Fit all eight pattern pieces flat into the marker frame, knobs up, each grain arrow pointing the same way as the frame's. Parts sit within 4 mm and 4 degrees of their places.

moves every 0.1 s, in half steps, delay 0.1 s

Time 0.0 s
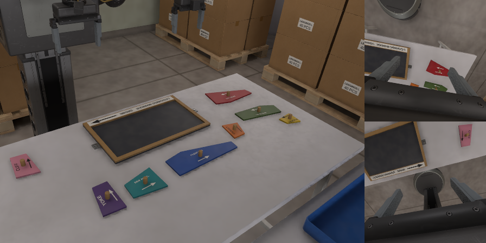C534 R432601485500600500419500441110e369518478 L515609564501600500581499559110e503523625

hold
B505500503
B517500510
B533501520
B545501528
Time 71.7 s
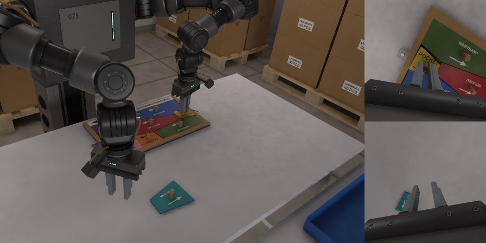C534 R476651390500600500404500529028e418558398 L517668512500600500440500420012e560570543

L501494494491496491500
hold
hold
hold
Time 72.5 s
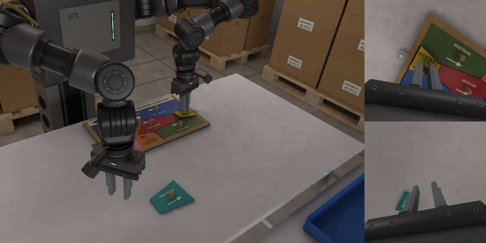C534 R476651390500600500404500529028e418558398 L517666511506599491441496419012e560570543

L501506504
L499504506
L501504504503500500500
L501504504506500501500e498494494
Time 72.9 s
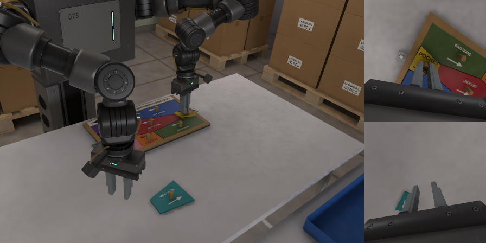C534 R476651390500600500404500529028e418558398 L517667511506599487441493419012e561572545

L500504500507500500500
L500506497509500499500
L500506497509500499500
L500506497507500500500
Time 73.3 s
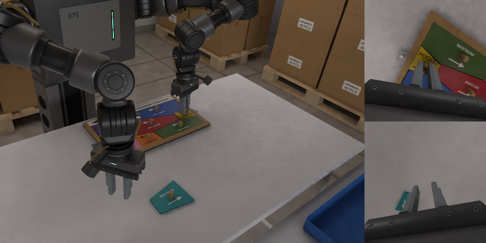C534 R476651390500600500404500529028e418558398 L517669512506600492441497419012e560571542

hold
hold
hold
L500502500501500502514
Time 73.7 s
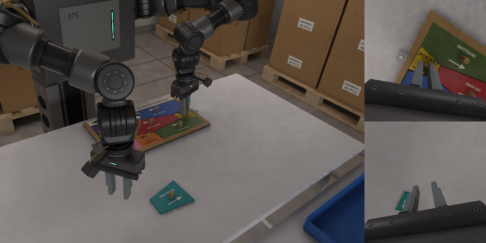C534 R476651390500600500404500529028e419558398 L517669511507600495442500419012e559571540

L500502500501500502507
hold
hold
R501500502 L500498500500500500510
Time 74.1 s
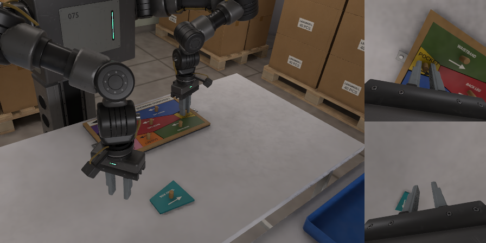C534 R476651390500600500404500529028e418558398 L517669511506600496441500419019e559571540

R509502506 L498480501501500502500
R522508514 L500458503502500503500
R544516528 L510446508505500507500
R566520542 L523448516508500511500
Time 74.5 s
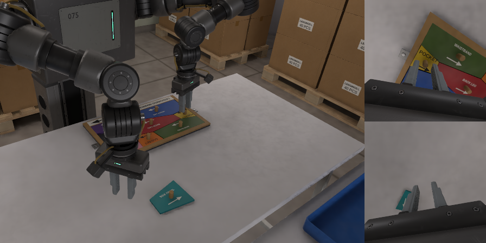C534 R479652392500600500404500529028e421559399 L517663511505600497441500419029e559567542

R587524554 L549460529
R600526562500498500500 L572470540502500503500
R593524560 L583474545e508486606
R577520551 L580470541
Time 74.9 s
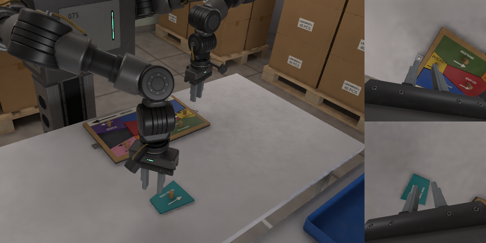C534 R497657403500600500404500528028e437564407 L529655518500600500441500419029e562562559

R552520532 L559474532
R530522518 L535484519
R512516506 L515494507
R504506499
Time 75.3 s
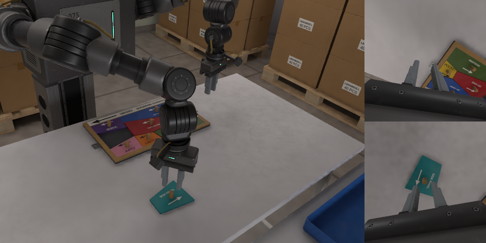C534 R507662409500600500404500528028e449570417 L540651524500600500441500419029e562561575

hold
hold
R498514501
R499528498
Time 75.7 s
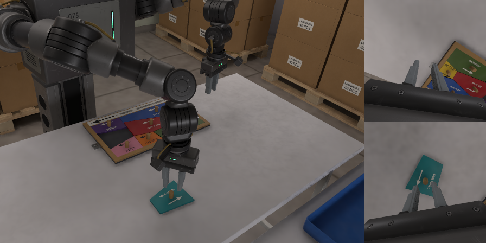C534 R508662409500600500404500528028e449570417 L540651524500600500441500419029e562560576

R499536498
R500530497
R500522500 L500498500
R500514500
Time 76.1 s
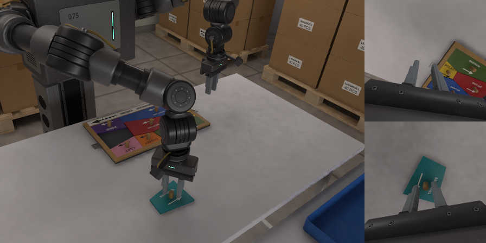C534 R508669409500600500404500528028e450575417 L540651524500600500441500419029e562560576

hold
hold
R500500500500498500472
hold
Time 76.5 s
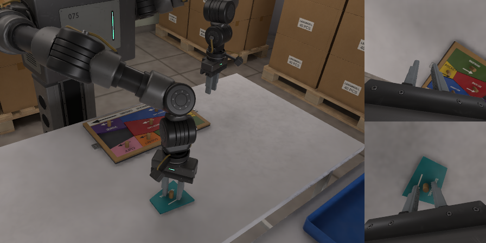C534 R508670409500600500404500528028e450576417 L540651524500600500441500419029e562560576

R498500501500500500500
hold
hold
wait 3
R500478500
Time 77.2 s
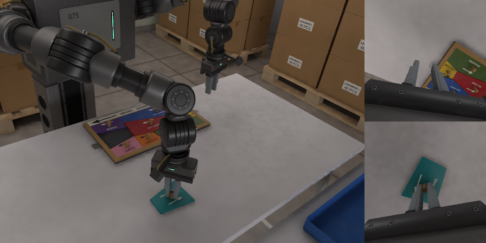C534 R507670409500600500404500528012e450576417 L540651524500600500442500419029e562560576

R500456500500502500500
R496442505500510500500
R488446514500520500500
R477460526500538500500
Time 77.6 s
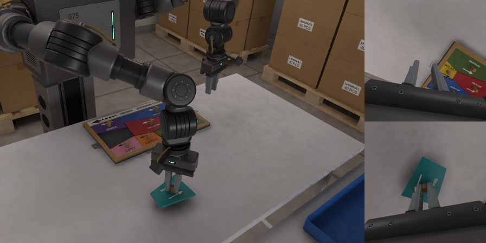C534 R507663409500600500405500530012e449571417 L540651524500600500441500419029e562560576

R469478539500558500500
R458492551501576502500
R452496560501590502500e469492473
R448498566500598500500e475484481
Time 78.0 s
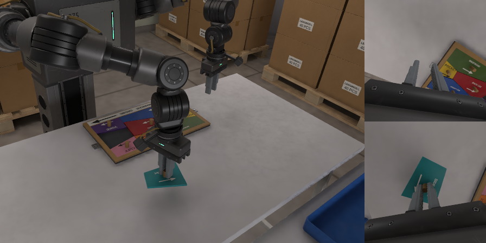C534 R501657417500600500424500565012e443568412 L540651524500600500441500419029e562560576

R448498566500600500500e477484484
R447500567503600500500e482490488
R448500566503598500500e488490494
R448500566501598502500e494498495
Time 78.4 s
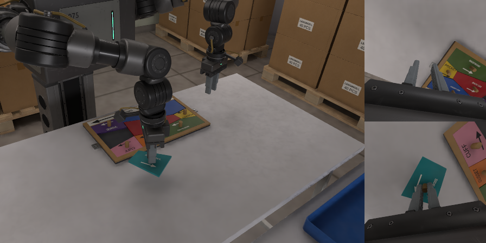C534 R490657431501600500486500599012e438565408 L540651524500600500442500419029e562560576

R448500566501600502500e500490503 L500500500
R447500567501602502500e503488508
R447500567500602500500e507498507
R447500567501600502500e512510506
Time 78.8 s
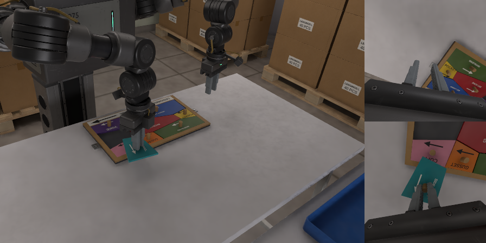C534 R479657445500600500555500584012e437563408 L540651524500600500442500419029e562560576

R448500566501598502500e518504515
R450500564501598502500e522482528
R450500564500598500500e527474535
R454508557501586502500e528492529
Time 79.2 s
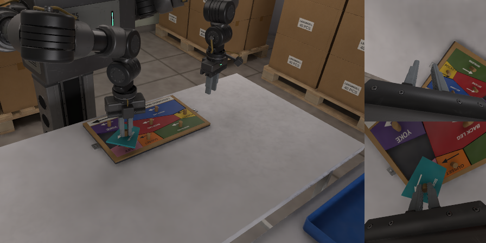C534 R469657459501600500596499527012e441562411 L540651524500600500441500419029e562560576

R463516548501570502500
R474520533501550502500
R484522519500532500500
R493526507500516500500
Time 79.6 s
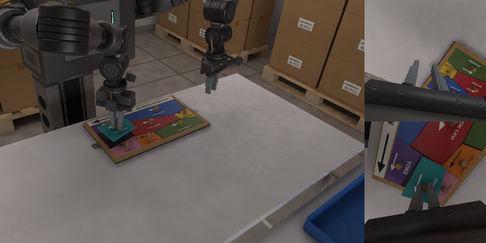C534 R461660469500600500597500476012e447563417 L540651524500600500442500419029e562560576

R497530502
R500522500
R500512500
R500504500
